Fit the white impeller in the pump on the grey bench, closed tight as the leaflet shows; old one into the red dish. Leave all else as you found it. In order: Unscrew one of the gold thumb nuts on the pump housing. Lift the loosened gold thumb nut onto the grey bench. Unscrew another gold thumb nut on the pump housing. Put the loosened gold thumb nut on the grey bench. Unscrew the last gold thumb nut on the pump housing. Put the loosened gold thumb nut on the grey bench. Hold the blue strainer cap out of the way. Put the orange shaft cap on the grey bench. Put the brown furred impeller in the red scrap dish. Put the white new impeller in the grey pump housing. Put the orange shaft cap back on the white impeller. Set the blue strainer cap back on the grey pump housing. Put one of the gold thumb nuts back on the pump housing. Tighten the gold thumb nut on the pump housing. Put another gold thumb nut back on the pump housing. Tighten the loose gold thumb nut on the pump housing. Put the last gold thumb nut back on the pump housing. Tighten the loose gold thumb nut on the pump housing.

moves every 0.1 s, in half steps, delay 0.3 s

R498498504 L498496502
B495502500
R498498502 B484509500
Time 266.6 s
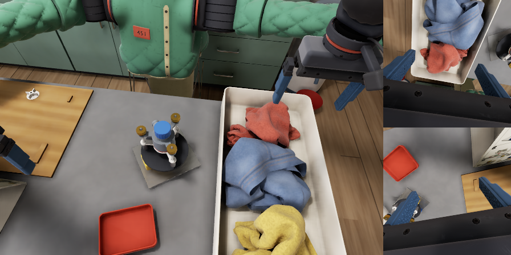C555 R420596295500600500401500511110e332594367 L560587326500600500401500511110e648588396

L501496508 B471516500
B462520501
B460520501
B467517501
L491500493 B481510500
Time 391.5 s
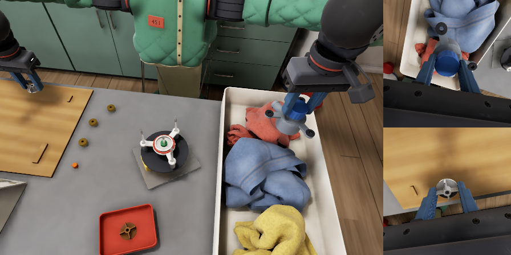C555 R383640382500600501401500511038e291601470 L562600332500600501400500494040e655589405

R609456448
R605458447
R607458445e577448382
R607458447e580448391
R609456448e586452395
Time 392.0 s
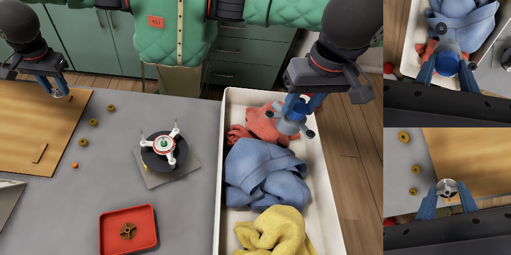C555 R412630368500600501401500511038e304586438 L562601331500600501400500494040e655589405

R609456448e589458400
R607458445e595462404
R607458446e597464410
R605464447e598472417
R605470447e602476421
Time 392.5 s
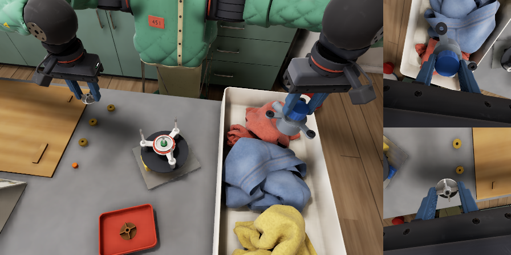C555 R440619354500600501401500511038e324572411 L562601331500600501400500494040e655589405

R609480446
R612488444
R599496449
R588496456e593498446
R565498470
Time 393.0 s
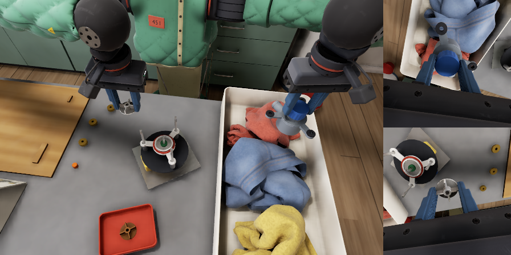C555 R469612340500600501401500511038e351563391 L562601331500600501400500494040e655588405

R542496480
R517498491
hold
R498498502
hold
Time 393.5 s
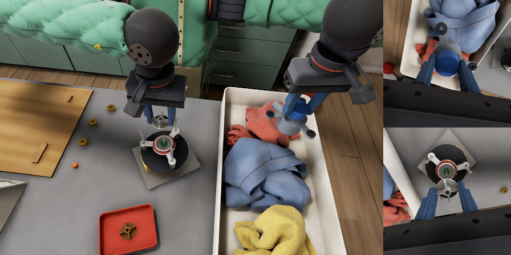C555 R487612331500600501401500511038e370562380 L562601331500600501400500494040e654589405

hold
hold
R496498504
hold
hold
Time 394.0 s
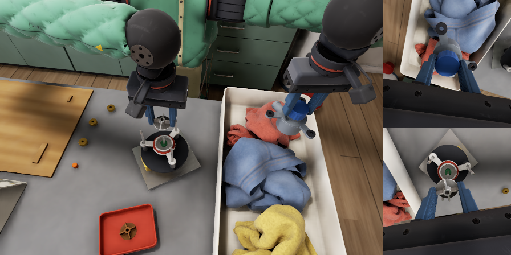C555 R488612330500600501401500511038e371562380 L562601331500600501400500494040e654589405

hold
hold
R498512502
R498530502
R498550504
R498558502e503528484
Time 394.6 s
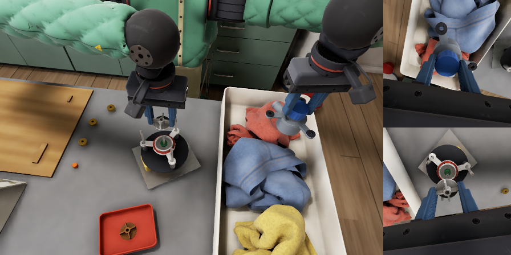C555 R487612331500600500401500511038e371562380 L562601331500600501400500494040e654589405

R498554502
R500540504
R500528504
R498518502
R498518502
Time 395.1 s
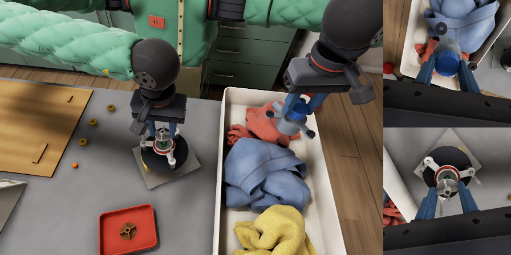C555 R487625331500600501401500511038e370567378 L562601331500600501400500494040e654588405

R498520504
R498520504
R498518502
R500510502
hold
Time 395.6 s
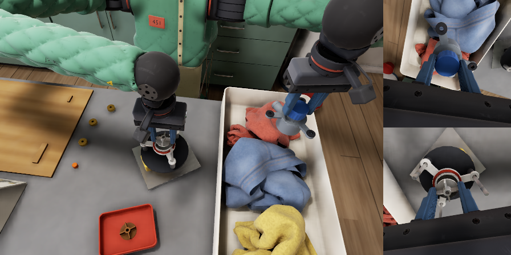C555 R487632331500600501401500511038e369571377 L562601331500600501400500494040e655588405

hold
R498498502
R498498502500500500514
R498498502500500500512
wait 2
R498494504
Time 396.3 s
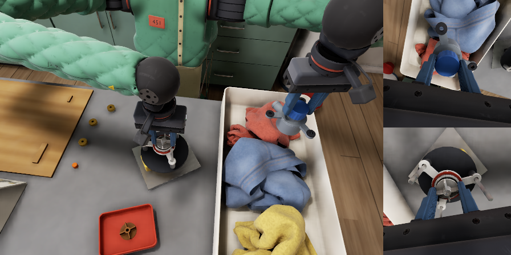C555 R487634331500600501401500511038e369572376 L562601331500600501400500494040e655588405

R498484504
R500470502
R500456502e512484501
R500446502
R498440504
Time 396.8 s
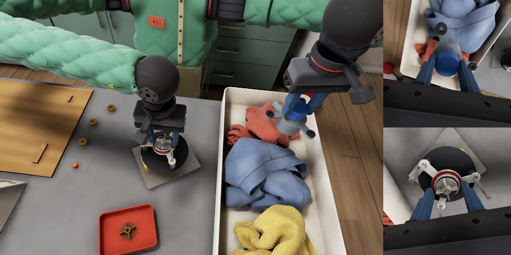C555 R487633331500600501401500511050e369572376 L562601331500600501400500494040e655588405

R496440504500500500478
R486438501
R468440499e491482513
R432458496e462494523
R398478493e435510532
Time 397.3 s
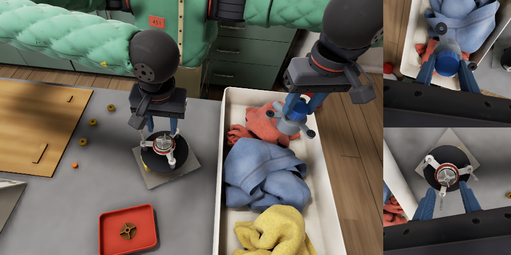C555 R487619331500600500401500511033e370566379 L562601331500600501400500494040e655588405

R378498491e423526535
R378508489e424530537
R384526489e429538534
R394544492e435544530
R398564493e437552528
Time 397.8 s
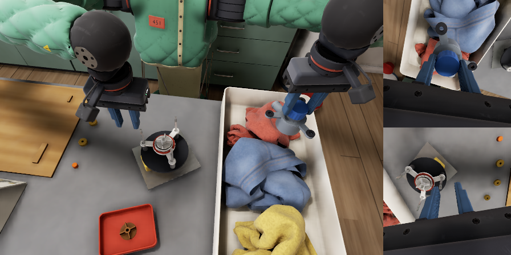C555 R465613328500600500401500511028e356565387 L562601331500600501400500494040e654588405

R404572493e443554527
R406578493e445556527
R408578494e451554526
R424576495e462548521
R440570497
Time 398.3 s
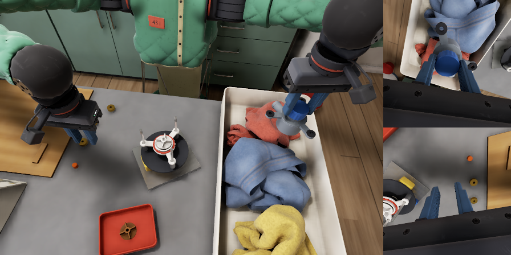C555 R439627325500600500401500511028e337575397 L562601331500600501400500494040e655589405

R466554499
R488538501
R498520502
hold
hold
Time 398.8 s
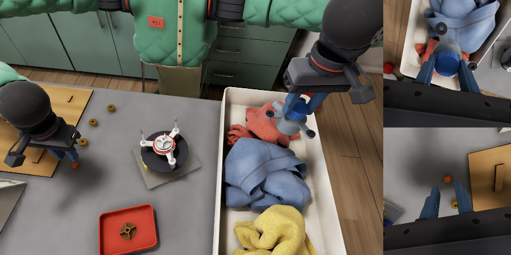C555 R424645323500600501401500511028e326586403 L562601331500600501400500494040e655589405

hold
R498510502
R498524502
R498536502
R498538504
R500532504e507512489
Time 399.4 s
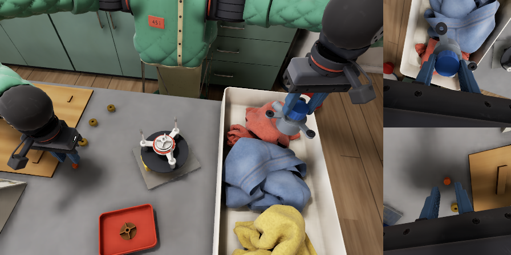C555 R424648323500600500401500511028e326588403 L562601332500600501400500494040e655589405

R500520502e507506491
R500508502e507506491
Re505508492
hold
R498496502500500500472
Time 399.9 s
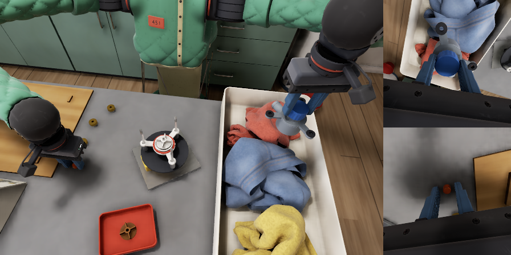C555 R424656323500600501401500511028e326590403 L562601331500600501400500494040e655589405

hold
hold
hold
hold
hold
